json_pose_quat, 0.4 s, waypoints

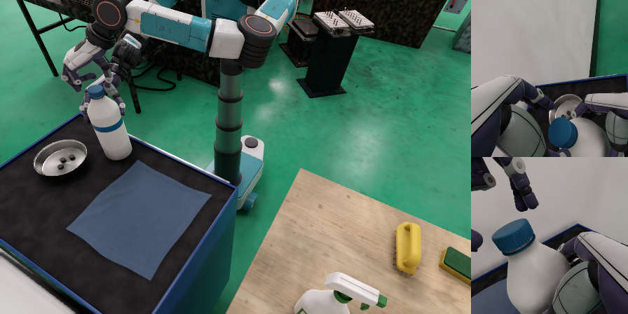R 588 -106 218, 55 67 -50, 77 -63 0, 80, tips 15 0 123, 21 98 121, 4 93 123, -12 91 120, -28 92 103. L 592 -103 327, 0 0 -100, -64 77 0, 57, tips 15 -12 122, 24 -84 123, 6 -84 123, -8 -31 77, -18 -32 69. Camera 978 517 779, -60 -28 -75, -48 88 5
{"right": {"position": [0.588, -0.106, 0.218], "rotation": [0.215, -0.783, -0.370, -0.452], "gripper": 0.080, "thumb": [0.015, 0.000, 0.123], "index": [0.021, 0.098, 0.121], "middle": [0.004, 0.093, 0.123], "ring": [-0.012, 0.091, 0.120], "little": [-0.028, 0.092, 0.103]}, "left": {"position": [0.592, -0.103, 0.327], "rotation": [0.001, -0.341, 0.940, -0.002], "gripper": 0.057, "thumb": [0.015, -0.012, 0.122], "index": [0.024, -0.084, 0.123], "middle": [0.006, -0.084, 0.123], "ring": [-0.008, -0.031, 0.077], "little": [-0.018, -0.032, 0.069]}}

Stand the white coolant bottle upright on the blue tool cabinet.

{"right": {"position": [0.589, -0.104, 0.220], "rotation": [0.214, -0.783, -0.371, -0.451], "gripper": 0.066, "thumb": [0.014, 0.031, 0.120], "index": [0.021, 0.090, 0.123], "middle": [0.003, 0.081, 0.123], "ring": [-0.012, 0.085, 0.120]}, "left": {"position": [0.590, -0.056, 0.377], "rotation": [0.070, -0.369, 0.921, -0.102], "gripper": 0.063, "thumb": [0.015, -0.008, 0.122], "index": [0.024, -0.087, 0.123], "middle": [0.006, -0.085, 0.123], "little": [-0.018, -0.032, 0.070]}}
